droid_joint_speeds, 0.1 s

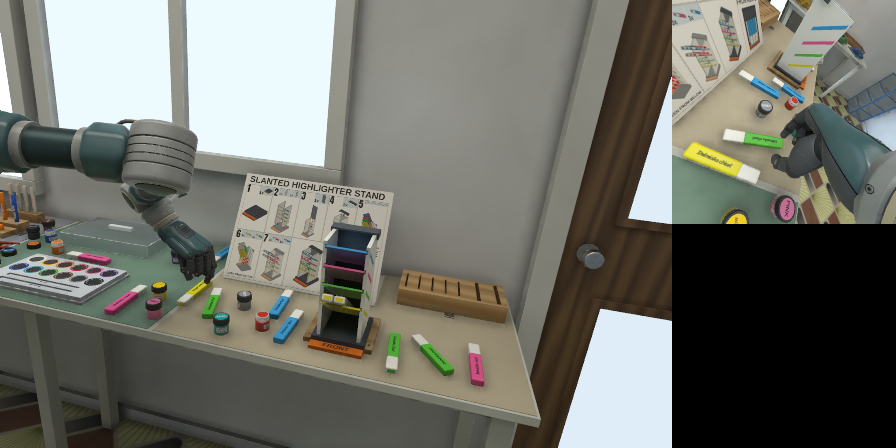R joints 96 80 -123 124 47 -94 145, 379 -411 86, 9 -2 -100, -4 -100 1, 17, tips 15 24 124, 15 69 125, 6 44 74, -10 40 66, -21 39 60. Torso joints 712. Base. Camera -435 -905 542, 93 21 -32, 24 -97 8

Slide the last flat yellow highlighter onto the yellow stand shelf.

[-0.26, -0.41, 0.00, -0.12, 0.03, 0.06, 0.35, 0.82, 0.000, 0.000, 0.000, 0.000, 0.000, 0.000, 0.000, 0.000, 0.000, 0.000, 0.000, 0.000, 0.000, 0.000, 0.000, 0.000, 0.000, 0.000, 0.00]
